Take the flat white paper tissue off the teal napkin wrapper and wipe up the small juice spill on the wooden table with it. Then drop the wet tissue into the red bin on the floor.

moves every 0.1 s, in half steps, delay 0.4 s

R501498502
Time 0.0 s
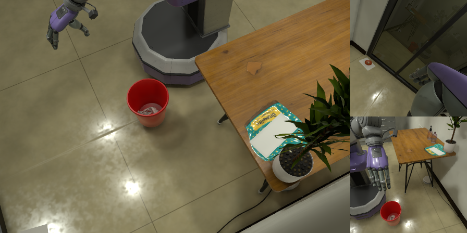C567 R408727422500600500410500456093t515490622i521603619m504605623r487605619l472601598e441688458

hold
Ri501500500r500493502l500498501
Ri502500500m501500500r500464501l501481507
Rm502500500r501442485l504457503
Rm502500500r503439464l509440482
Ri501500500r504461461l509451468
Rr503483472l507474470
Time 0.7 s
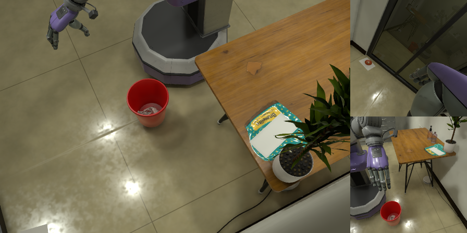C567 R408727422500600500410500456093t515490622i521603619m504605623r487604620l472601599e441688458

Rl503492483
Rr500499494
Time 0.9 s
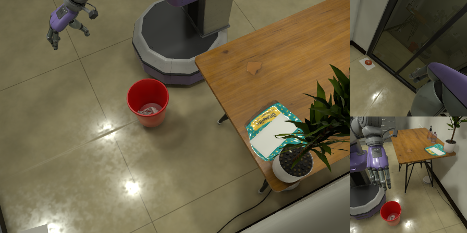C567 R408727422500600500410500456093t515490622i523603619m505605623r487571621l473582605e441688458

R512500499500498500500t500504500i500497501m500496500
R533504491498494499500t500507500i500494502m500493500r500500498l501500499
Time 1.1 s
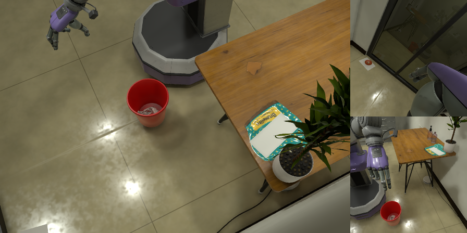C567 R408727422500600500410500456093t515490622i523603619m506605623r490536592l479540588e441688458

R557508482498490499500t500510500i500491503m500490500
R577512477497486497500t500511500i500492502m500489500
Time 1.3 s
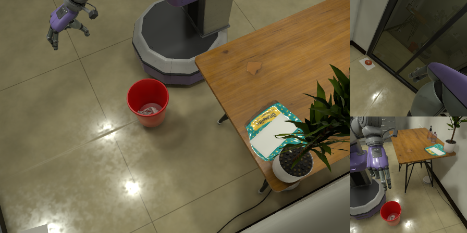C567 R408727422500600500410500456093t515490622i524603619m506605623r491532581l481533573e441688458

R591518475497484497500t500511500i500491502m500489500
R598520473495482497500t500511500i500491501m500489500
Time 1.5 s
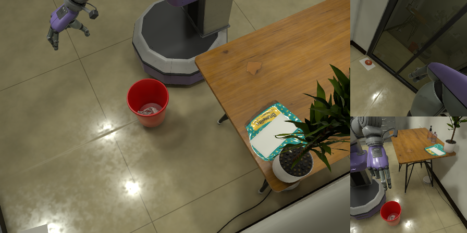C567 R409728422500600500410500456093t515491622i524603619m506604623r491532579l481532571e441688458

R600522472495482495500t500510500i500491501m500489500
R601522474496482495500t500507500m500495500
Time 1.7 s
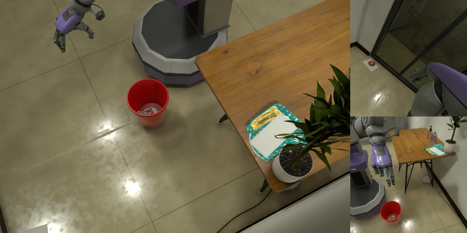C567 R415729419500600499412500453087t515497622i524598621m506598623r491532578l482532571e446689458

R599522475496482495500t500506500i500495500m500495500
R599522475495482495500t500504500i500496500m500496500
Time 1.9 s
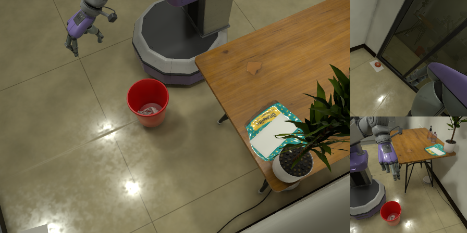C567 R425731416502600498415500447074t515504622i524592622m506591623r491532578l482532571e453691457

R599524475495484495500t500499500i500496500
R601524474496484493500t500499500i500497500
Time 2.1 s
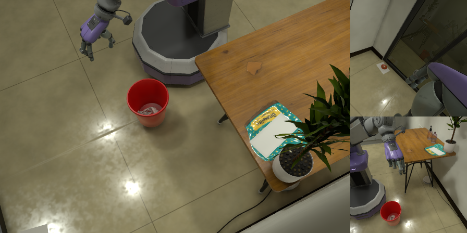C567 R436733413503600497419500442061t515510622i524586623m506585623r491532578l482532571e461693456

R598522473496482493500t500498500i500501500
R598520473495482495500t500505499i500498500m500497499r500499498l501500499
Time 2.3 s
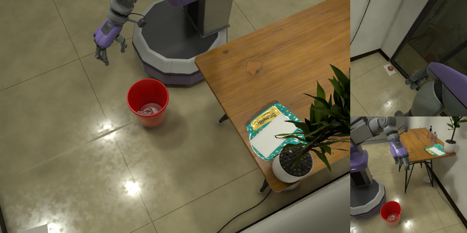C567 R447736410504600496423501436054t515514622i524583623m506582623r491532578l482532571e468696456

R598520473495482495500t500501500i500499500m501500500r500500499l501500500
R600520472496482495500t500502500i500499500m500499500
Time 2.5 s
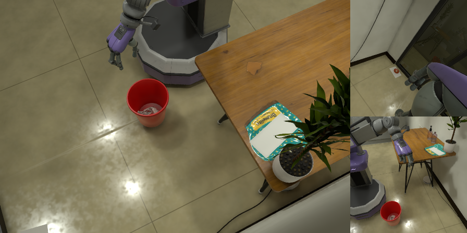C567 R458739407506600495427501432050t515515622i524581623m506579623r491532578l482532571e476698455

R600518471496482495500m500502500l500500501
R597518469496482495500
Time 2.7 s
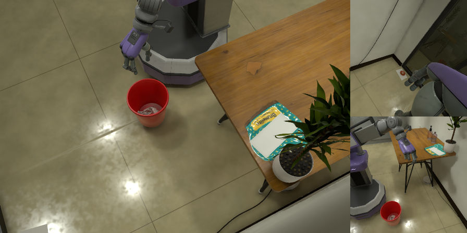C567 R470742404509599494432501427050t515514622i524580623m506579623r491532578l482532571e483701453

R599516469495482495500m500501500
R599516469495482495500
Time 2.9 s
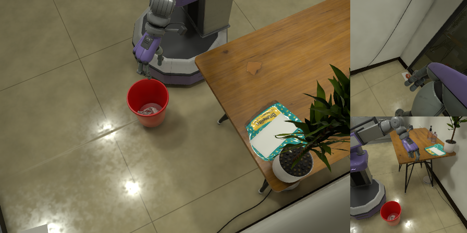C567 R481744401510599493437501423047t515517622i524579623m506577623r491531578l482532570e490703452

R599516469496480495500
R597516469496480495500
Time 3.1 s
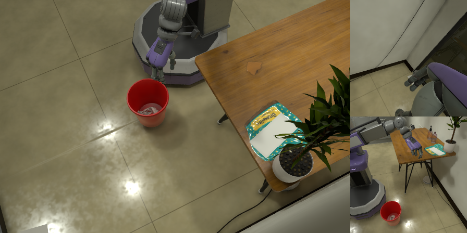C567 R492746397512599493442501418047t515516622i524579623m506578623r491532578l482532570e497705450

R597514469495482495500
R599514469495482495500
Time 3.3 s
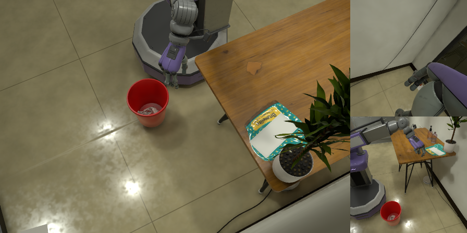C567 R503748394514599492448500415048t515517622i524579623m506579623r491532578l481532571e504707447

R599514469495482495500
R599514469495482495500
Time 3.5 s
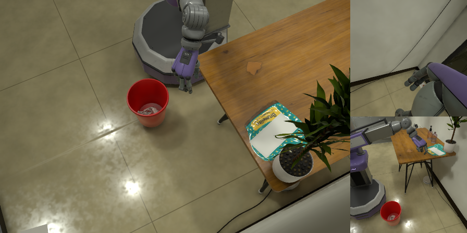C567 R514751390516598492454500411048t515517622i524579623m506579623r491532578l481532571e512709445

R599516469495482497500
R597516469497482497500
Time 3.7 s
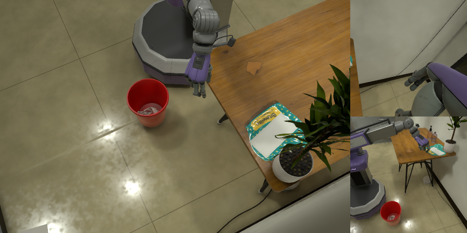C567 R525752387518598492460499408048t515517622i524579623m506579623r491532578l481532571e519711442

R597516469496484495500
R598518471495484495500
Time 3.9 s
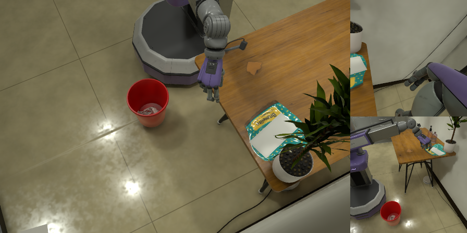C567 R536754383520598491467498406048t515517622i524579623m506579623r491532578l481532571e526712439

R598522471495482497500
R598524471495482497500
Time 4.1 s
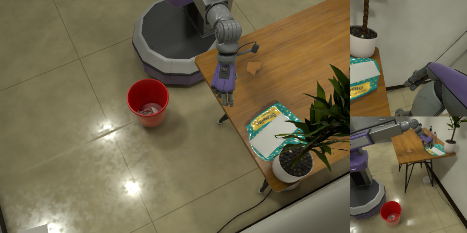C567 R547756380521597491473497404048t515517622i524579623m506579623r491532578l481532571e534714435

R596528472495484495500
R594534474495484495500
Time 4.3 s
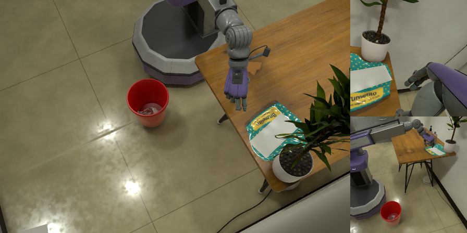C567 R558758376523597492479497402048t515517622i524579623m506579623r491532578l481532571e541716432

R580540476495486497500
R567548481495490497500
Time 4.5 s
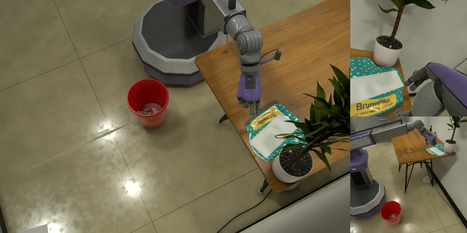C567 R570761373524597492486495401048t515517622i524579623m506579623r491532578l481532571e549719428

R542542486496494499500
R519534495498496499500
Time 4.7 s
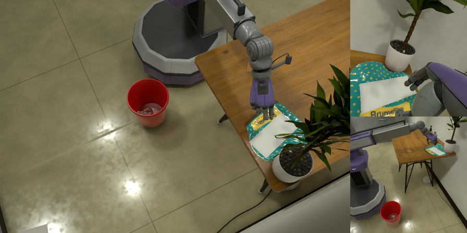C567 R581764370526596492492494400048t515517622i524579623m506579623r491532578l481532571e556722425

R504518499
R498506501
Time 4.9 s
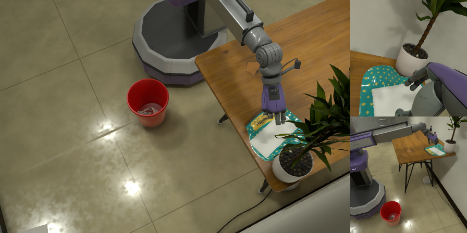C567 R590769367527596492498493400048t515517622i524579623m506579623r491532578l481532571e563727422

hold
hold
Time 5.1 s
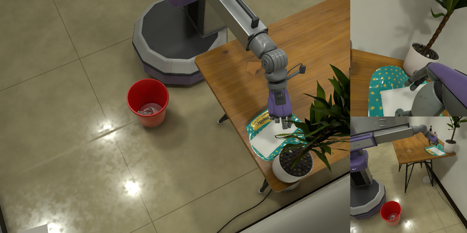C567 R596774366527596492500491400048t515517622i524579623m506579623r491532578l481532571e567731420

hold
hold
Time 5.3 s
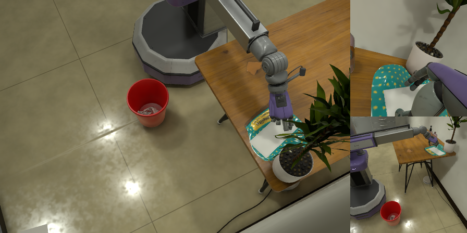C567 R597776366528596491501491400048t515517622i524579623m506579623r491532578l481532571e568734420

R496496501
hold
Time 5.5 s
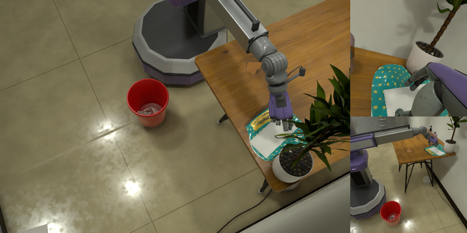C567 R597777365528596491501491400048t515517622i524579623m506579623r491532578l481532571e567734420

hold
hold
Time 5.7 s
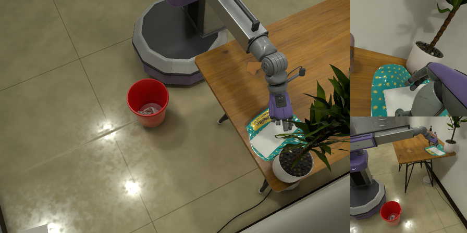C567 R597777365528596491501491400048t515517622i524579623m506579623r491532578l481532571e567734420

R498500501
R498504501
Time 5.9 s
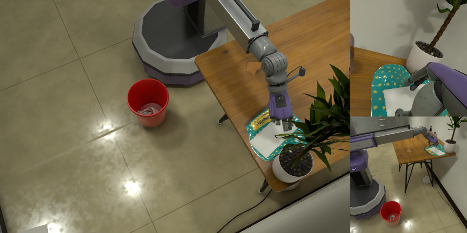C567 R596776365528596491501491400048t515517622i524579623m506579623r491532578l481532571e567734420

R500508500
R501508502
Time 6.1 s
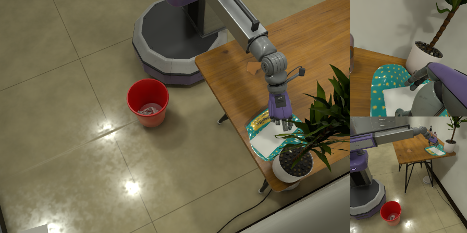C567 R596776365528596491501491400048t515517622i524579623m506579623r491532578l481532571e567734420

R501508502
R498508501500498500500
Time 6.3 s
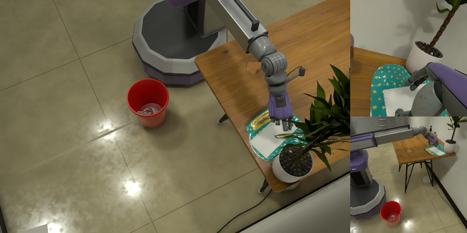C567 R596777365528596491501491400048t515517622i524579623m506579623r491532578l481532571e567734420

R498508501
R500508500
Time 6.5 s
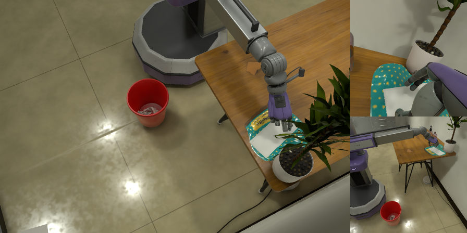C567 R596778365528596491501491400048t515517622i524579623m506579623r491532578l481532571e567735420

R500508500
R500510500
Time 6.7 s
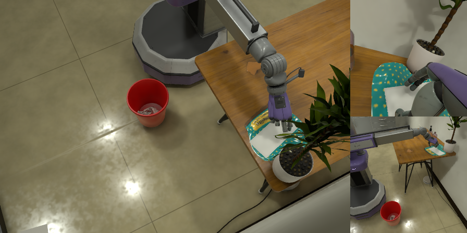C567 R596779365528596491501491400048t515517622i524579623m506579623r491532578l481532571e567736420

R498510501
R499508502
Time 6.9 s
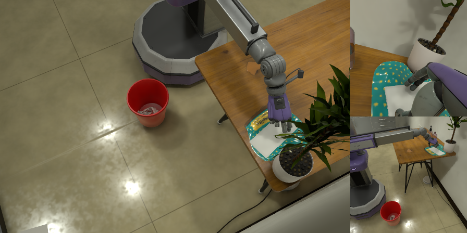C567 R596780365528596492502491400048t515517622i524579623m506579623r491532578l481532571e567737420

R499506502
R498506501
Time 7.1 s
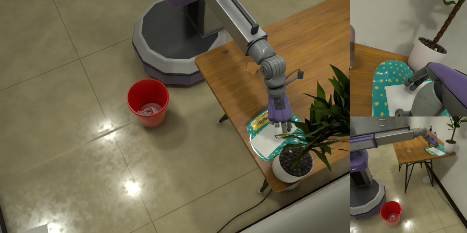C567 R597781365528596492502491400048t515517622i524579623m506579623r491532578l481532571e567738420

R498506501
R498498501
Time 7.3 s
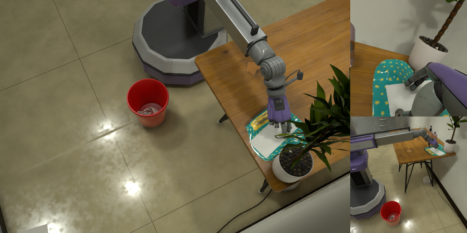C567 R597783365528596492502491400048t515517622i524579623m506579623r491532578l481532571e567739420

Rt499499500
hold
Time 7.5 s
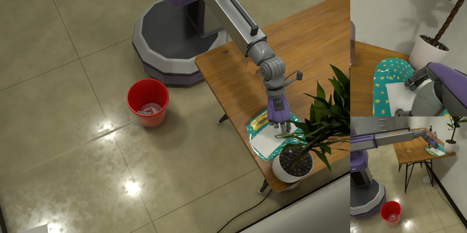C567 R597783365528596492502491400048t515517622i524579623m506579623r491532578l481532571e567740420

hold
hold
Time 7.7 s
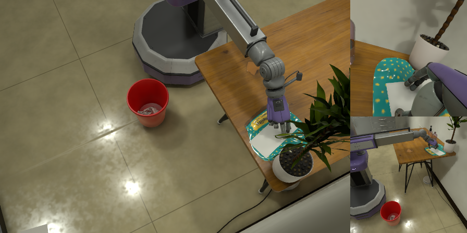C567 R597784365528596492502491400047t516517622i524579623m506579623r491532578l481532571e567740420

hold
Ri497495500m498495500
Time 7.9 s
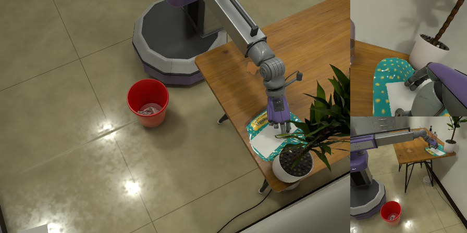C567 R597784365528596492502491400048t516517622i524579623m506579623r491532578l481532571e567740420

Ri498494500m497494501
Ri499494500m497494501
